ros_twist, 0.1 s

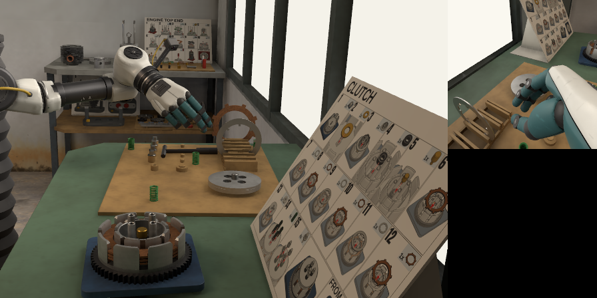R 467 -458 906, 58 -33 -74, -31 -93 18, 9, tips 15 35 124, 23 59 126, 6 59 125, -10 40 66, -21 39 60. Base. Camera -173 -1388 1175, 58 77 -28, 81 -59 4

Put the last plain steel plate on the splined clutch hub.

twist: {linear: {x: 0.023, y: 0.076, z: 0.021}, angular: {x: 0.09, y: -0.83, z: -0.45}}
gripper: {position: 0.009}
thumb: {thumb_x: 0.000, thumb_y: 0.000, thumb_z: 0.000}
index: {index_x: 0.000, index_y: 0.000, index_z: 0.000}
middle: {middle_x: 0.000, middle_y: 0.000, middle_z: 0.000}
ring: {ring_x: 0.000, ring_y: 0.000, ring_z: 0.000}
little: {little_x: 0.000, little_y: 0.000, little_z: 0.000}
cmd_vel: {linear: {x: 0.000, y: 0.000}, angular: {z: 0.00}}
